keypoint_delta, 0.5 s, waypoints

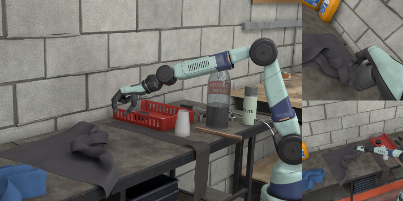R -110 454 1815, -36 93 5, -93 -36 11, 26, tips 15 26 124, 23 67 126, 7 67 125, -10 40 66, -21 39 59. Camera 1524, 1 22 98, 100 -2 0

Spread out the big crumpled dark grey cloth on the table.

R469562464461494524438442548t500487500i500512500m500512500l500500500
